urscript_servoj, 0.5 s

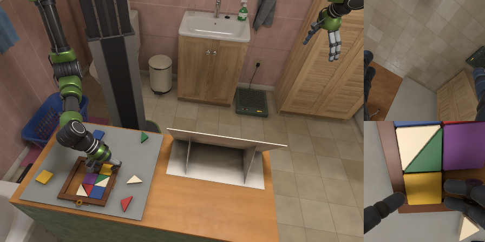R joints 3 10 84 37 -76 113, 563 -175 40, 0 1 -100, -48 -88 -1, 46, tips 0 -32 130, 12 31 131, -12 31 131. L joints 45 90 1 -29 -110 -48, 546 752 415, 10 10 -99, -99 0 -10, 126, tips 0 75 145, 12 -74 147, -12 -74 147. Torso joints 781. Base. Camera 1108 -77 897, -60 26 -75, 36 93 3
servoj([0.0437, 0.1707, 1.4639, 0.6451, -1.3274, 1.9691]) # right
rq_move(163) # right
set_thumb([0.000, -0.032, 0.130]) # right
set_index([0.012, 0.031, 0.131]) # right
set_middle([-0.012, 0.031, 0.131]) # right
servoj([0.7817, 1.5701, 0.0088, -0.5047, -1.9232, -0.8350]) # left
rq_move(0) # left
set_thumb([0.000, 0.075, 0.145]) # left
set_index([0.012, -0.074, 0.147]) # left
set_middle([-0.012, -0.074, 0.147]) # left
set_torso([0.781])
set_base([0.000, 0.000, 0.0000])

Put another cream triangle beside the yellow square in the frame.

servoj([0.0227, 0.2279, 1.4623, 0.6794, -1.7288, 1.2090]) # right
servoj([0.7821, 1.5717, 0.0056, -0.5043, -1.9216, -0.8345]) # left
set_base([0.000, 0.000, 0.0005])
